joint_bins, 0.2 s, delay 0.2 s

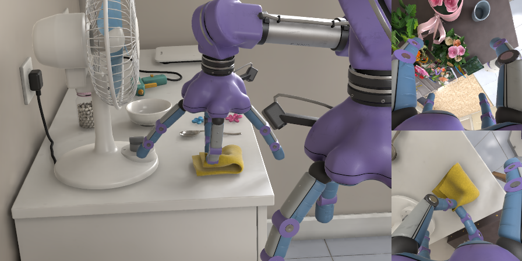R joints 47 4 52 36 -117 -44, 751 -336 858, 7 -11 -99, 17 98 -10, 2, tips 0 -12 173, 133 0 167, 0 9 171, -133 0 167. L joints 54 0 61 116 152 -154, 736 258 990, 0 0 -100, 0 -100 0, 195, tips 0 110 179, 110 0 179, 0 -110 179, -110 0 179. Camera 1038 788 1376, -21 -90 -37, -97 24 -4

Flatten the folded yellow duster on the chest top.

128 128 128 128 129 127 0 128 128 128 123 128 130 128 127 128 132 128 130 128 128 128 128 128 128 255 128 128 128 128 128 128 128 128 128 128 128 128
